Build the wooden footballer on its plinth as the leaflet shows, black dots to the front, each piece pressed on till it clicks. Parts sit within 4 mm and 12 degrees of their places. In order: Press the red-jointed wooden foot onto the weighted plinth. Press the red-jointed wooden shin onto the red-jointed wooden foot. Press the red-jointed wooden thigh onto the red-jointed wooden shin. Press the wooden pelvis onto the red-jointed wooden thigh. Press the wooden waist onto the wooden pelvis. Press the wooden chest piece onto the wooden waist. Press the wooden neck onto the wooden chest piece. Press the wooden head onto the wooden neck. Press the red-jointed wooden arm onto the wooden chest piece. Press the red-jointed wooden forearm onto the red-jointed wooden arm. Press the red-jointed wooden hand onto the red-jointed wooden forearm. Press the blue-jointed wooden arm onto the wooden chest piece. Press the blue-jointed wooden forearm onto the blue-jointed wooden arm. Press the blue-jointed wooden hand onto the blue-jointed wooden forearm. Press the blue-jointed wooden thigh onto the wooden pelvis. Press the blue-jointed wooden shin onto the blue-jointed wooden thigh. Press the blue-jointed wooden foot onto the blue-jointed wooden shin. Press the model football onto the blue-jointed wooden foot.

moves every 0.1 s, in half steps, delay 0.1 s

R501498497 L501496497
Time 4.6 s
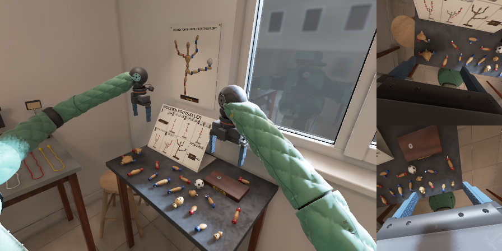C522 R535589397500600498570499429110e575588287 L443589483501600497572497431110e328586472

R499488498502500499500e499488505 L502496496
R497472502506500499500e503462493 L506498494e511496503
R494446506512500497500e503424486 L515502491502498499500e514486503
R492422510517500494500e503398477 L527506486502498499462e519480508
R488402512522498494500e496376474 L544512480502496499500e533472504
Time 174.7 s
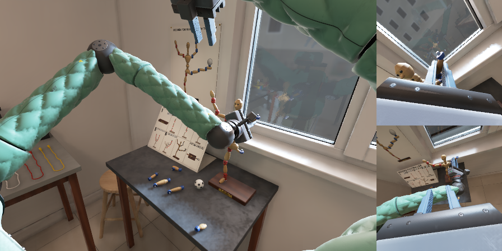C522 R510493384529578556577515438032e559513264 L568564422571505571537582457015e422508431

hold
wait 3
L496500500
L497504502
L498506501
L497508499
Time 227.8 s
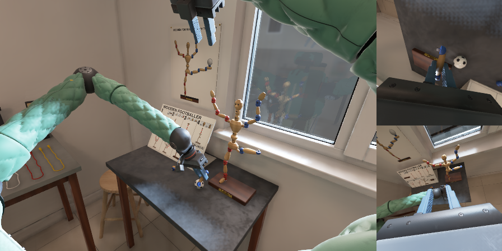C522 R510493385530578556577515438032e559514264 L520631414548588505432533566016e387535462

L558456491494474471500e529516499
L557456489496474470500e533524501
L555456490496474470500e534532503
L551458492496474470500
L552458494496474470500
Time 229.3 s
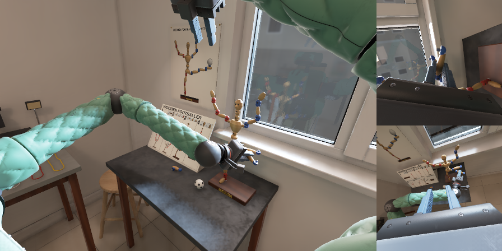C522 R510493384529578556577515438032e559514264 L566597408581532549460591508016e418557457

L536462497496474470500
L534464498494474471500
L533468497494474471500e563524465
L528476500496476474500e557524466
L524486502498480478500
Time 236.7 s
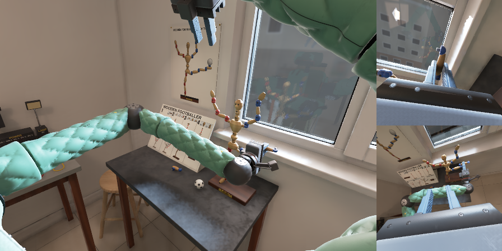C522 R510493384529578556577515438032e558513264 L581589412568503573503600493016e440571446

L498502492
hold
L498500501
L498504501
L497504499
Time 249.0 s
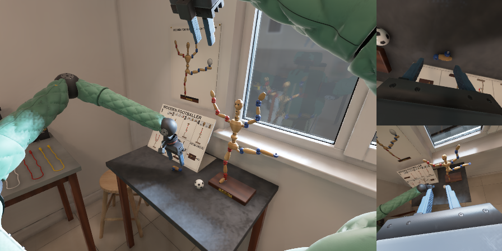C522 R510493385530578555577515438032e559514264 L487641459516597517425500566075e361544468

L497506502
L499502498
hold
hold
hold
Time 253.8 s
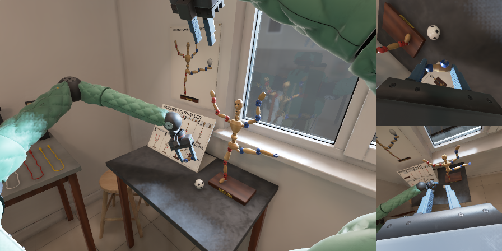C522 R510493385530578555577515438032e559514264 L505629444537593498410536523059e364547469

L550460456480472479500e529500499
L550460456480472479500e533496497
L548460460481472481500e533498497
L548462460481472481500e533498497
L547462462481472481500e535496496
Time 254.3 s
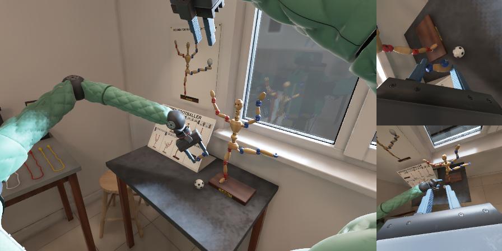C522 R510493385530578556577515438032e559514264 L520618433554584494416553491059e369545468

L548462464480472479500e539500495
L548462464480472479500e539500495
L548462464481472481500
L548462467483472480500
L548464467483472480500
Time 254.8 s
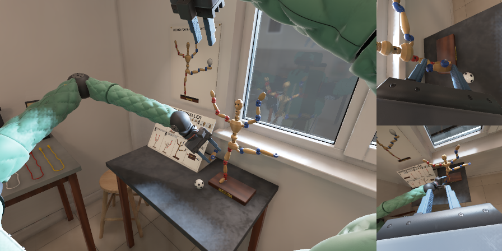C522 R510493385530578556577515438032e559514264 L534608423569572497433562460059e377542467

L546462468481472481500
L546462468480472479500
L545462471480472479500
L543464470480472479500
L543464470481472481500e558540496
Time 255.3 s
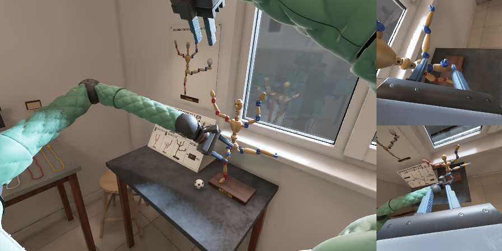C522 R510493385530578556577515438032e559514264 L547598414581559505458563434059e388550467

L544466472483472480500e563542492
L545466473483472480500e565546491
L543468474481472481500e567546488
L541468475480472479500e569540482
L544470476480470479500
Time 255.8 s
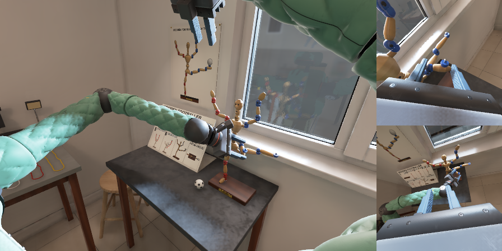C522 R510493384530578556577515438032e559513264 L560589407587546518489554416059e404559464

L542472477481470481500
L542470477483472480500
L539474479483472480500
L539476479483472480500e571534467
L540478481481472481500e572526461
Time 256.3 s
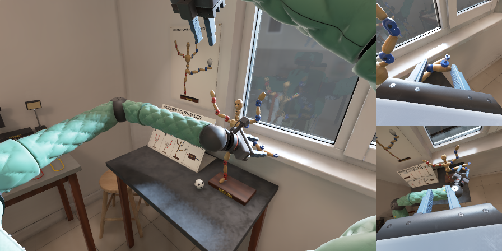C522 R510493384529578556577515438032e559513264 L571582402588536533518539410059e422568457

L540480485481472481500e570530461
L538484486481472481500e569536459
L539492488483472480500e570536453
L540498492483472480500e564536455
Re504512507 L535508500484474481500e556538457
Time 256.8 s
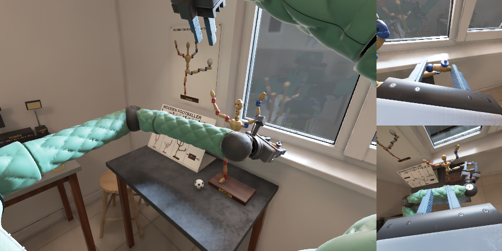C522 R510493384530578556577515438032e559513264 L584578398581528551549515414059e440574446

L528508504486478485500e546534463
L520516507491486489500e531534474
L512512509494492494500e520524483
L504512507498496497500e509520492
L500508504e507516496
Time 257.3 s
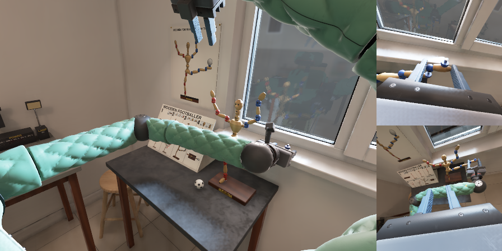C522 R510493384529578556577515438032e558513264 L592581399575525562564499423059e450581438

Re505510504 Le504510495
hold
hold
hold
hold
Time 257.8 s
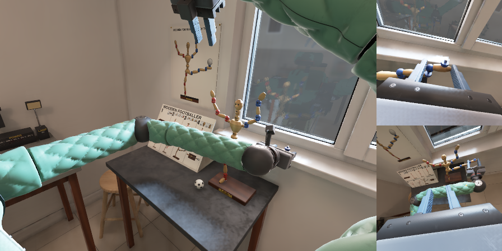C522 R510493384529578556577515438032e558513264 L592583400574525562565498424059e450582438

L497498499
hold
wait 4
L494496501
hold
hold
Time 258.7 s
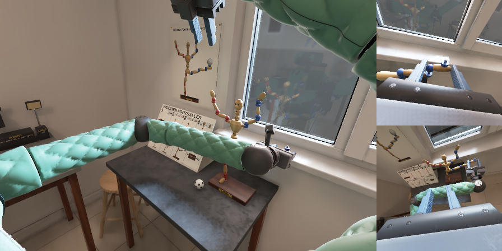C522 R510493384529578556577515438032e558513264 L592583400574525562565498424059e450582438

hold
L496498500500498500500
L494500501
L496502500
L496504500
L496504500
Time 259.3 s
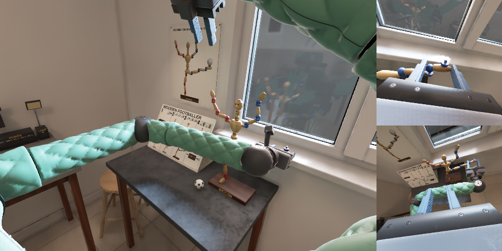C522 R510493384529578556577515438032e558513264 L592584400574525563565498424059e450582438

L496502500
L497502499
L496500500501498502500
hold
L497498502
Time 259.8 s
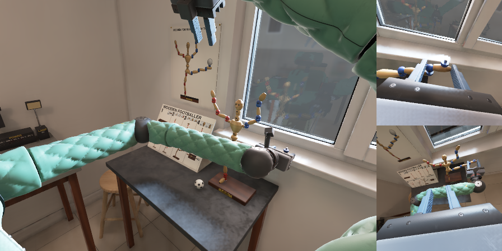C522 R510493384529578556577515438032e558513264 L592585399574525563565499424059e450583438

hold
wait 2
L498502501
L498504501
L497502499
hold
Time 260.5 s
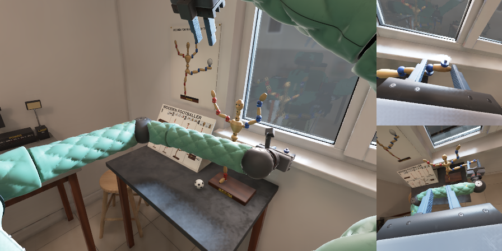C522 R510493384529578556577515438032e558513264 L592585399574524563565499424059e450583438

hold
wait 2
L497504502
L498508501
L498510501
L498510501
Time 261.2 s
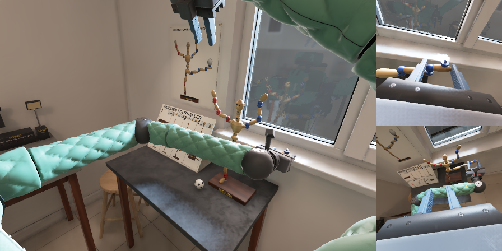C522 R510493384529578556577515438032e558513264 L592586399574524563565499424059e451584438

L497508502
L497504502e503502498
Le503502498
hold
hold
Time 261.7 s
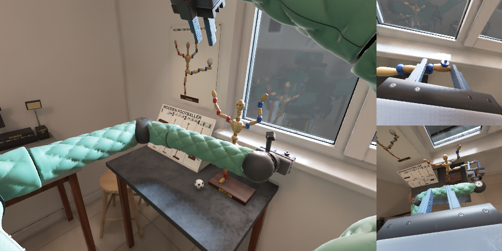C522 R510493384529578556577515438032e558513264 L593588399573524563565500424059e451584437

hold
L495496503
L495494503497500499514
L495494503499500498513
hold
hold
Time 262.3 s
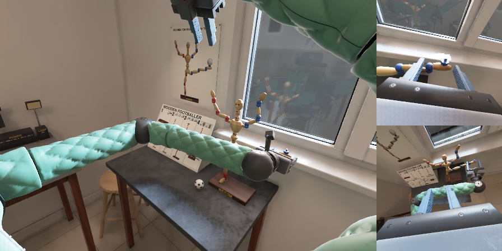C522 R510493385529578556577515438032e558514264 L592587399574524563565499424072e450584438

hold
hold
L493494497
L490494495
L481492488
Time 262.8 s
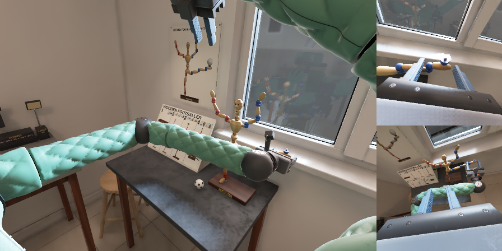C522 R510493384529578556577515438032e558513264 L592587399574524563565499424072e450584438

L472490484498500501500
L456486489
L438484498497500502500e472500524
L422484518493500504500e454498539
R496498500e507504503 L412482536492500507500e438500549
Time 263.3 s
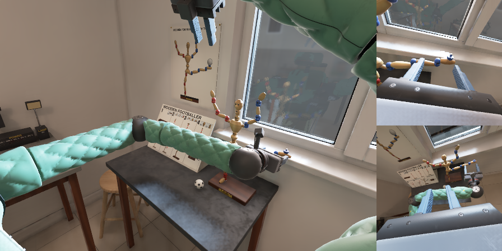C522 R510493384529578556577515438032e558513264 L583585397573526563565499424072e446583442

R496502500500502500500e506514506 L406482549492500507500e425500554
R497510502 L402482554492498507500e420502553
R498522508498506501500e507516512 L403478560491498508500e413502552
R498538513498510501528 L404480565491500508500e407504551
R498556520497512502500 L405480567491500508500e402504550
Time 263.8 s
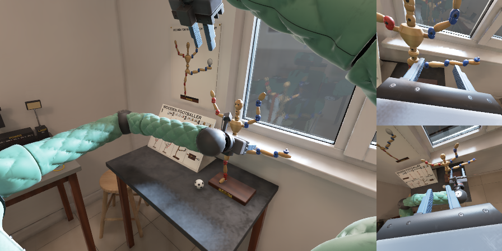C522 R511497386531578554575515435032e559515265 L556580412571536560566497425072e425582456

R501576525495516503500 L408486564491500508500e405506540
R501590529495520503500e511532531 L410484563492500507500e403502537
R502602531496522505500e513530537 L404486562491498508500e400504535
R499596533496522505500e512524539 L404478558491498508500e401500529
R499604533493522504500e510532548 L403484556492500510500e396506525
